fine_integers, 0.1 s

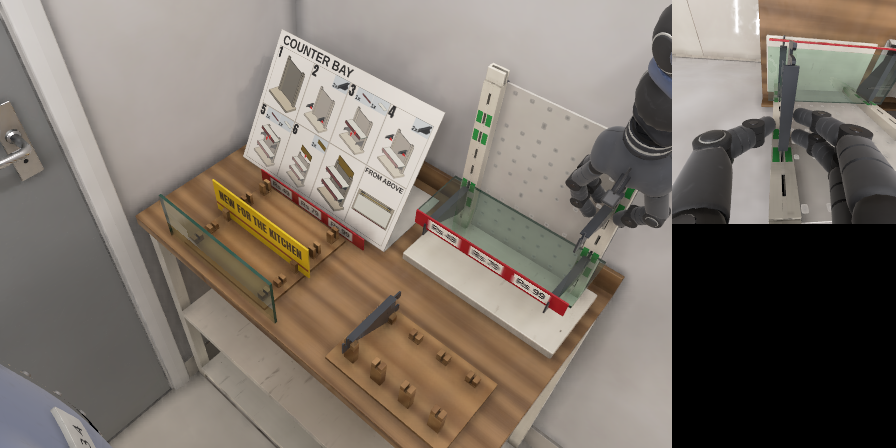R 870 -232 292, 29 6 -96, 3 100 7, 21, tips 0 -23 177, 15 21 178, -15 21 178. Camera 152 -312 934, 50 43 -75, 65 -76 0
87025,-23228,29153,596,28495,972,2108,0,-2252,17658,1517,2112,17812,-1517,2100,17799

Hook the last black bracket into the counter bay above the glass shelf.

86267,-22615,32447,595,28503,968,2172,0,-2308,17648,1517,2128,17808,-1517,2119,17849
